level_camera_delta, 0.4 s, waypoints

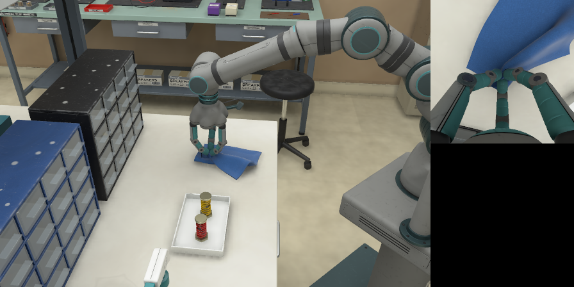R -23 779 1079, 1 100 0, -17 0 -99, 5, tips 0 -11 179, 11 7 178, -11 7 179. Camera 818, 0 57 82, 100 1 0

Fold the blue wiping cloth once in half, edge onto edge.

R499510506501500500495t500515491i483489488m518489487
